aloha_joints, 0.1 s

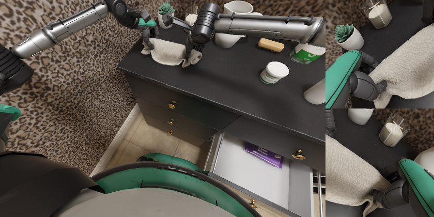R joints 99 20 -102 91 52 -65 89, 581 32 875, 2 13 -99, 100 -6 1, 9, tips 17 37 123, 21 61 125, 4 61 124, -13 61 123, -27 60 109. L joints 73 52 -67 90 71 -53 18, 612 195 874, -3 -13 -99, -94 35 -2, 9, tips 17 -38 122, 21 -64 125, 4 -61 124, -12 -59 121, -27 -61 110. Torso joints 221. Base. Head 14 55. Camera 132 17 1249, 42 14 -89, 24 -97 -4
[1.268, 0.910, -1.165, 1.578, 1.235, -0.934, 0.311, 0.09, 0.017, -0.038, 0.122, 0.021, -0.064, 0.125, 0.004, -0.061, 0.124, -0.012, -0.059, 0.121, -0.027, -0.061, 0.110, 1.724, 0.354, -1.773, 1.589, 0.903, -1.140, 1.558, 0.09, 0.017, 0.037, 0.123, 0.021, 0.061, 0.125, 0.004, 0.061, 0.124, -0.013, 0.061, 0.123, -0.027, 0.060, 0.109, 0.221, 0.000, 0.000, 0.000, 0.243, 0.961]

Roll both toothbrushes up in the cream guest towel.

[1.263, 0.929, -1.153, 1.605, 1.235, -0.914, 0.308, 0.01, 0.018, -0.059, 0.113, 0.021, -0.049, 0.121, 0.004, -0.056, 0.122, -0.012, -0.058, 0.121, -0.027, -0.059, 0.110, 1.735, 0.360, -1.771, 1.611, 0.880, -1.151, 1.574, 0.00, 0.017, 0.046, 0.121, 0.021, 0.055, 0.124, 0.005, 0.059, 0.124, -0.013, 0.057, 0.122, -0.027, 0.059, 0.109, 0.221, 0.000, 0.000, 0.000, 0.242, 0.959]
